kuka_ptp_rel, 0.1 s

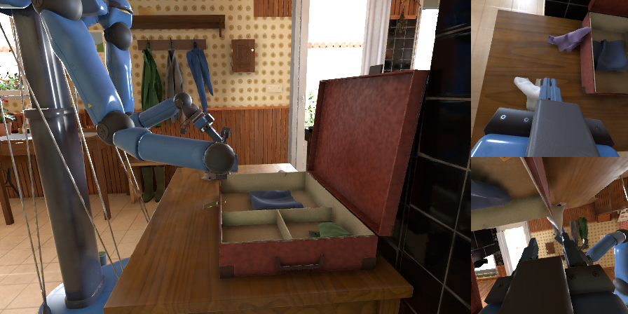R joints 25 18 68 65 -109 77, 504 -200 149, 2 93 -38, -100 3 0, 50. L joints -22 -9 121 -11 -73 15, 494 94 184, 65 -6 -76, -10 -99 0, 2. Torso joints 705. Base. Camera 505 -1019 388, 5 97 -24, 100 -6 -2

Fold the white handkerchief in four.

L: PTP_REL {A1 -1.15, A2 0.16, A3 1.54, A4 -0.50, A5 -1.37, A6 0.33}
L: GRIP(0.0)
